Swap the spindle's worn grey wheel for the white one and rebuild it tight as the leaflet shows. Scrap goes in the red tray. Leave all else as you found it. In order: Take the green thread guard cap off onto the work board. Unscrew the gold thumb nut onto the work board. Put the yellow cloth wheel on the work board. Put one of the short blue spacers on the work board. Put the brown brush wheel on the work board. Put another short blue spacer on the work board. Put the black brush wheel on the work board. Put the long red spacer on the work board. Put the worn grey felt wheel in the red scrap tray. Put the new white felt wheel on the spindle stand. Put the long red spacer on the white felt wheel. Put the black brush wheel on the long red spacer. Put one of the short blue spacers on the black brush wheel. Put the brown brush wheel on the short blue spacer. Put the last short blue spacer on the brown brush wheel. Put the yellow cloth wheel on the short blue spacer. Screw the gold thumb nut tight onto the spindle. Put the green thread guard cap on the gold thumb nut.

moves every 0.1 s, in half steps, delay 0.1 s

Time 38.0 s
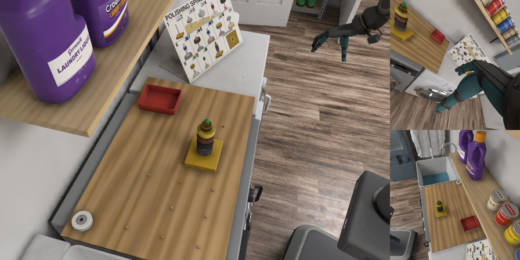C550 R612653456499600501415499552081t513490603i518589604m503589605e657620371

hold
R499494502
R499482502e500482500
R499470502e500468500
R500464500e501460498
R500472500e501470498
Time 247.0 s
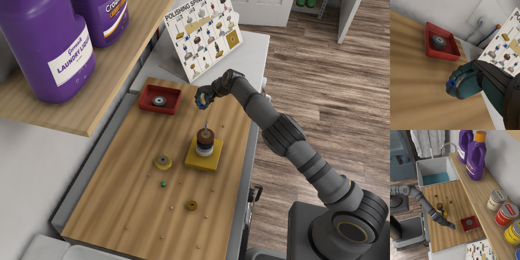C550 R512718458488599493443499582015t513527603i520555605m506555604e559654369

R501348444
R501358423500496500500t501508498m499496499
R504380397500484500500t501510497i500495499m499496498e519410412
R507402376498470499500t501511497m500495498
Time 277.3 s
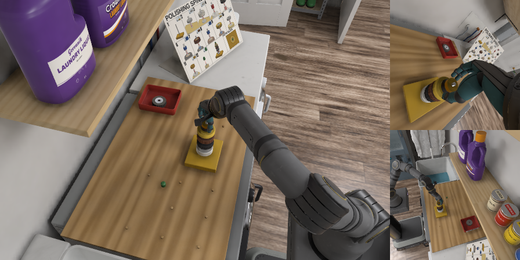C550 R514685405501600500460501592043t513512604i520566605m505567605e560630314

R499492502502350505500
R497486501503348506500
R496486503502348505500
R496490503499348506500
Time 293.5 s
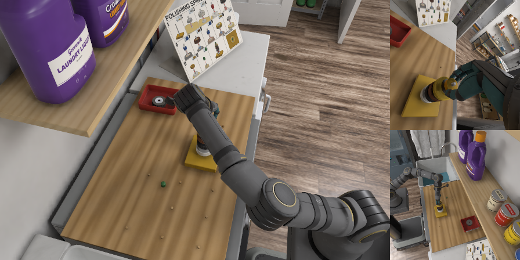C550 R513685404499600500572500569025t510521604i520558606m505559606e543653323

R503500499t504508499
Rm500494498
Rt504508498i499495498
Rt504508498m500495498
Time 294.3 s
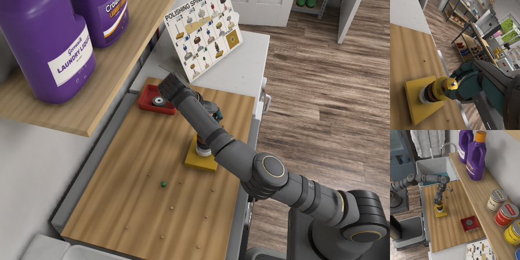C550 R513685404501600500595499530026t512520604i520558605m505558605e542657341

R500500500500464500500t500499500
R500500500500434500500t500498500i500502500m500502500
R500498500500402500500t500497500i500502500m500503500
R501498498500376500500t500494500i500505500m500506500
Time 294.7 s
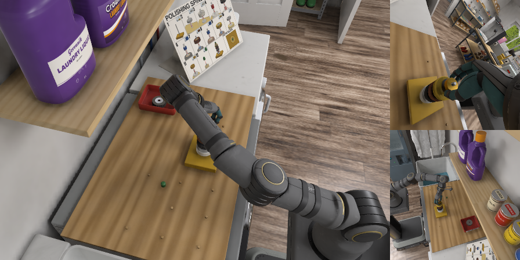C550 R513685404501600500590499544029t512518605i520560605m505560606e542657334

R503498499501360498500t500494500i500506500m500507500e540440369
R504500500501352498500t501495500m500505500
R504500500504350497500
R504502500503350499500
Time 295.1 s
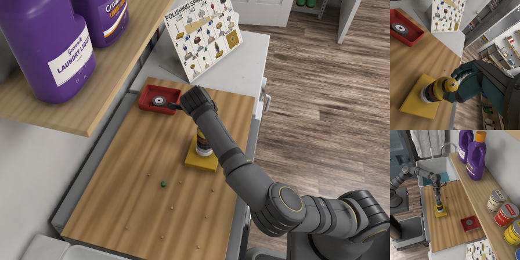C550 R513685404500600499540501592041t512513605i520566605m505567606e546648315

R503504499503350499500e621360528
R503506499502352501500
R500506500502352501500
R500498500501350503500
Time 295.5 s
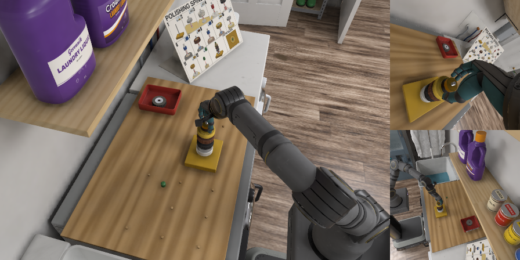C550 R514686405501600500460501592043t512512605i520566605m505568606e563628316

R497490501502350505500e562468614
R497482501503348506500e511504600
R496486503502348508500e471530594
R496492503499348506500e449552600
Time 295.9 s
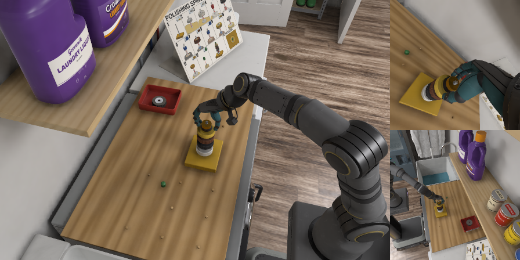C550 R514686406502600500406502535043t513511605i520566605m505567606e576619334

R498496504497348505500e442570609
R501498503496348503500
R504500502495348502500
R504502500495358502500
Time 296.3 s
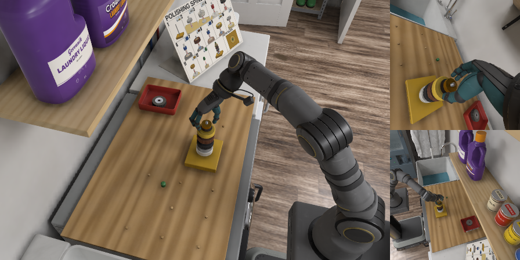C550 R511685406500600502411501455043t513511605i520566605m505567606e567628350

R506502501496396500500
R507502499496440500500
hold
hold
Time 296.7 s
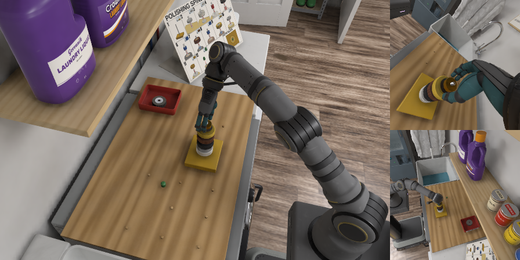C550 R511685406499600500455499411043t513511605i520566605m505567606e562642364

hold
hold
R500500500500502500500t500505500i500497500m500497500
R500500500500504500500t500507500i500495500m500494500
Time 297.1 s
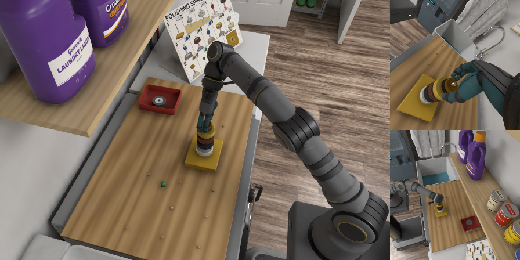C550 R511685406499600499458499409043t513512605i520566605m505567606e562643365

R500500500500508500500i500495500
R498500499500514500500t500505500i500495500m500494500
R500498500500524500500t500504500i500495500m500494500
R500498500500540500500t500502499i500499499m500498499
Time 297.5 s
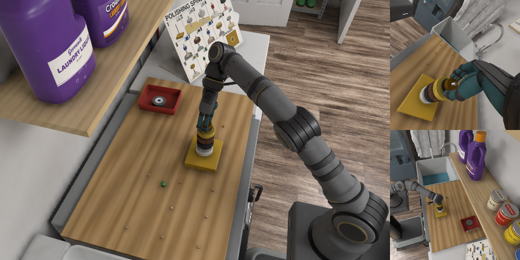C550 R511685406499600499453499412030t513518605i520560605m505561606e563642364

R500498500500572500500t501507498i499498499m500497498e517440445
R498498499500602500500t501513497i499495499m500495498
R500498500500622500500t502515496i499493499m500493498
R501498498500632500500
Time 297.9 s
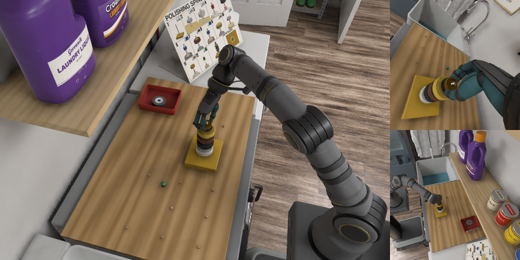C550 R511685406499600500429499430026t512520604i520559605m505559605e565634357

R500498500500636500500t502516496i499493498m500493498
R500498500500638500500e557438401
R500498500502640501500
R500498500502640501500t503516496
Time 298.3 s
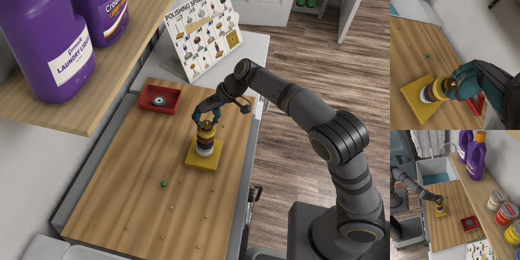C550 R513685407500600500400500505025t512520604i520558605m505558605e573622342

R500500500502638501500e507488408
R500500500502638501500
R497498501504638502500
R497496501504638500500e379596376
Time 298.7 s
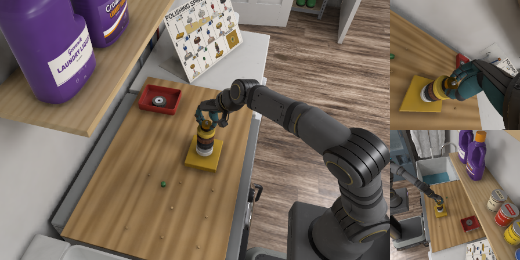C550 R514686406501600499431501572024t513522604i520559605m505558605e575619328

R497494501504638500500t502514496i498491498
R497496501504638500500
R497496501505640498500
R498498499504640497500
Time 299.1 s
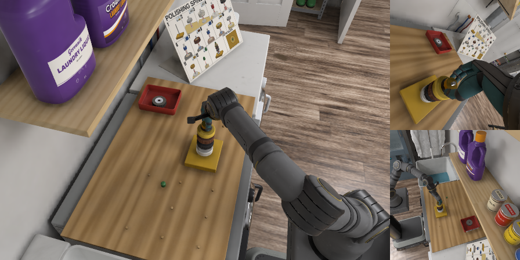C550 R514685405500600499498501600025t513521604i520558605m505558605e557635312

R498498499502640496500
R500498500502640496500
R500500500502640496500
R502500501502632496500
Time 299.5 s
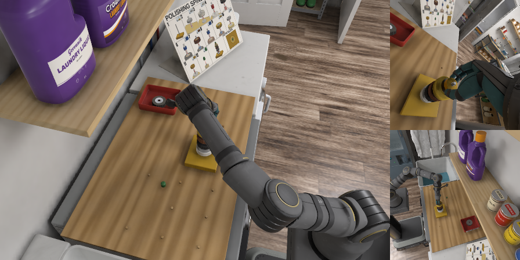C550 R513685404500600500568500574025t512521604i520558605m505558605e544651319

R503498499499598497500
hold
hold
R503498499498508499500
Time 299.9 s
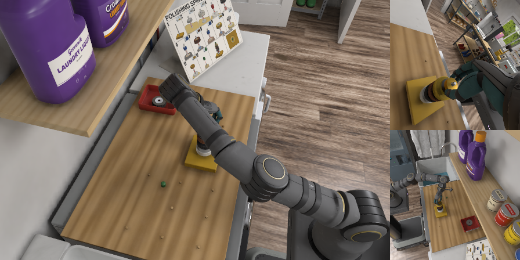C550 R513685403501600500595499532025t512521604i520558605m505558605e542656339

hold
hold
R502498501500498500500t501511498i499494499m500495499
R502498501500490500500t500504500i500498500m500498500e497502485
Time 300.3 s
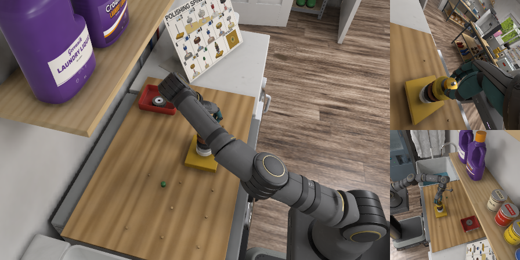C550 R513685403501600500595499530025t513521604i520558605m505558605e543657340

R502498501500464500500t500499500i500501500m500501500e492500448
R500500500500434500500i500502500m500502500
R500498500500400500500t500499500i500502500m500502500
R500498500500376500500t500498500i500503500m500502500
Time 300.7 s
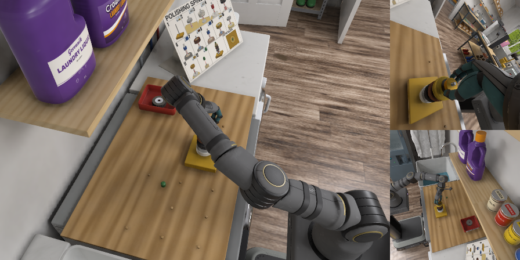C550 R513685404501600500587500549029t513519604i520560605m505560606e542656334

R501498498503360499500t500494500i500506500m500506500e540438369
R503500499503354499500t500494500i500506500m500508499
R503502499503350499500m500506500
R503502499503350499500
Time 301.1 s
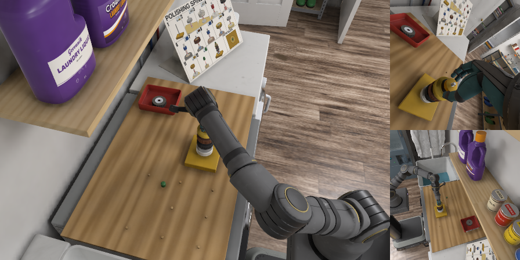C550 R514685404500600500530500595040t513514605i520566605m505566605e547648315

R503504499503350499500m501500500
R500506500502350501500
R500504500502350501500e637392619
R497496501503350504500
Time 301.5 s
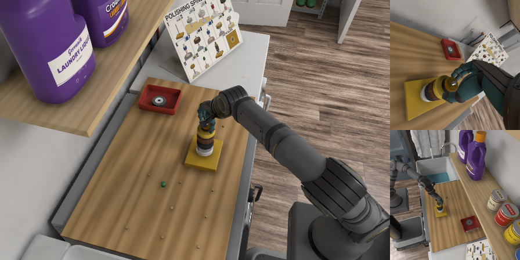C550 R514686405502600499451502587042t513512605i520567605m506567605e564626316

R497488501503350506500
R496482503503350506500
R496486503501350507500
R496492503499348506500e446554598
